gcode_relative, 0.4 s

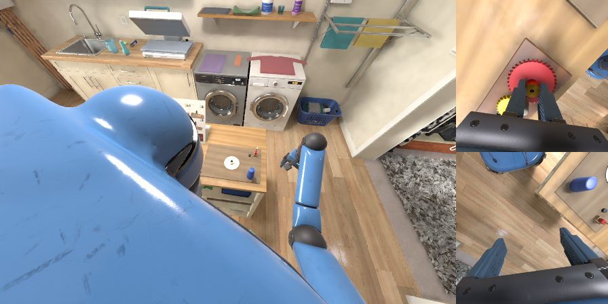R 525 92 238, 0 0 -100, 0 100 0, 94. L 169 621 64, 0 0 -100, -45 -89 0, 24. Base. Camera 79 54 886, 38 42 -83, 74 -67 0

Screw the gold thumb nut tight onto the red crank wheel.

T2 G91 G1 X0.0 Y0.3 Z-0.1 A0.1 B0.0 C-49.5 S16.5
